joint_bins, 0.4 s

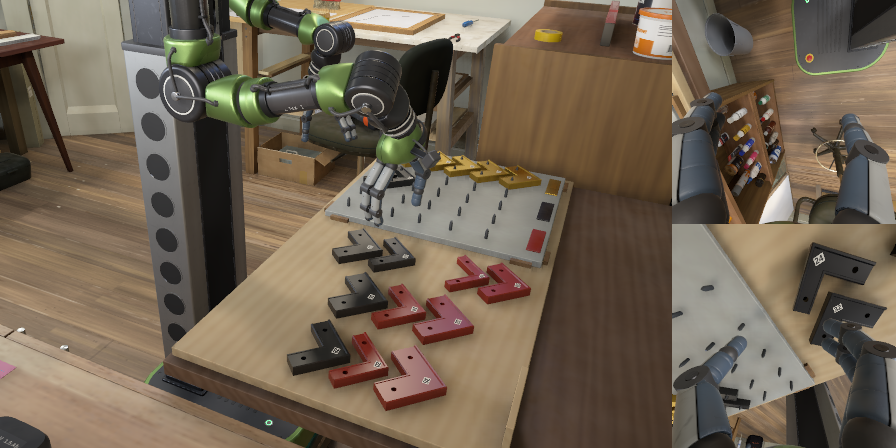R joints 4 -6 113 37 -89 117, 446 -179 967, 0 1 -100, -44 -90 -1, 84, tips 0 -51 146, 12 50 147, -12 50 147. L joints -11 -51 133 1 -106 -3, 136 202 918, 26 -10 -96, -94 22 -27, 126, tips 0 75 145, 12 -74 147, -12 -74 147. Torso joints 762. Base. Camera 713 -1052 1420, -35 81 -48, 91 41 3

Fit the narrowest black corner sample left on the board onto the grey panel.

160 144 105 135 115 101 172 128 128 128 128 128 128 128 128 128 128 128 128 128 128 128 255 128 128 128 128 128 128 128 128 128 128 128 128 128
